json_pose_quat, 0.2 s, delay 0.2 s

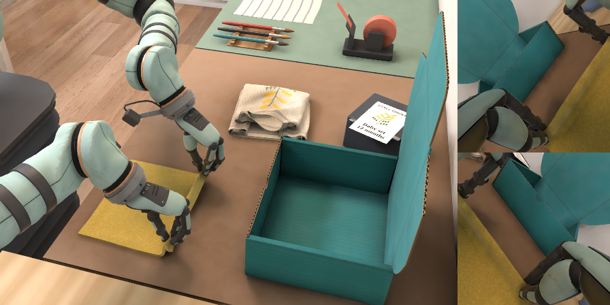R 494 -98 35, 4 1 -100, 98 17 4, 0, tips 11 29 105, 14 42 105, 6 41 106. L 493 67 35, 4 -1 -100, -98 17 -4, 0, tips 12 -30 105, 18 -41 105, 4 -41 106. Base. Camera 732 -590 642, -22 74 -63, 96 29 0
{"right": {"position": [0.494, -0.098, 0.035], "rotation": [0.014, 0.643, 0.766, 0.015], "gripper": 0.000, "thumb": [0.011, 0.029, 0.105], "index": [0.014, 0.042, 0.105], "middle": [0.006, 0.041, 0.106]}, "left": {"position": [0.493, 0.067, 0.035], "rotation": [0.011, -0.645, 0.764, -0.016], "gripper": 0.000, "thumb": [0.012, -0.030, 0.105], "index": [0.018, -0.041, 0.105], "middle": [0.004, -0.041, 0.106]}, "base": [0.000, 0.000, 0.000]}

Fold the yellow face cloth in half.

{"right": {"position": [0.477, -0.099, 0.052], "rotation": [0.031, 0.642, 0.765, 0.033], "thumb": [0.015, 0.050, 0.097], "index": [0.017, 0.029, 0.099], "middle": [0.005, 0.033, 0.101]}, "left": {"position": [0.475, 0.067, 0.053], "rotation": [0.028, -0.644, 0.764, -0.038], "thumb": [0.015, -0.050, 0.097], "index": [0.016, -0.028, 0.100], "middle": [0.004, -0.033, 0.102]}}
